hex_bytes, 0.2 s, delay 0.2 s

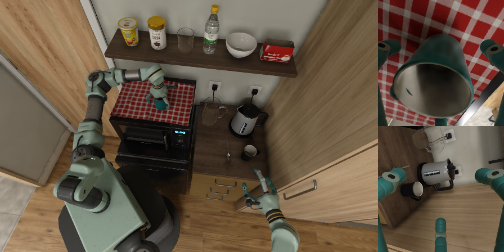R 315 804 220, -12 35 93, 73 -61 32, 101, tips 0 -58 147, 50 29 146, -51 29 146. L -134 867 685, 1 99 11, 66 8 -75, 114, tips 0 65 146, 57 -33 147, -56 -33 147. Camera 1173, 3 86 51, 100 -3 0

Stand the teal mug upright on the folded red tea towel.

8008008008008008004AB80080080080080080080080080080F7F170C800800800302800800800800800800800800800
